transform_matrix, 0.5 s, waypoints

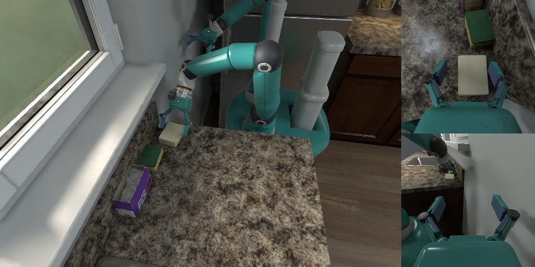R 390 -53 155, 34 94 -7, 94 -33 11, 96. L 393 407 54, 16 70 -69, 98 -22 1, 86. Camera 154 1002 688, 15 -68 -72, -98 -19 -3
right matrix: -0.083 0.937 0.339 0.390 0.103 -0.330 0.938 -0.053 0.991 0.113 -0.070 0.155; gripper: 0.096
left matrix: 0.146 0.975 0.165 0.393 0.679 -0.220 0.700 0.407 0.719 0.009 -0.695 0.054; gripper: 0.086

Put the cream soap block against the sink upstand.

right matrix: -0.083 0.937 0.340 0.390 0.104 -0.331 0.938 -0.053 0.991 0.114 -0.070 0.155
left matrix: 0.213 0.955 0.207 0.306 0.698 -0.297 0.651 0.400 0.683 0.006 -0.730 0.049
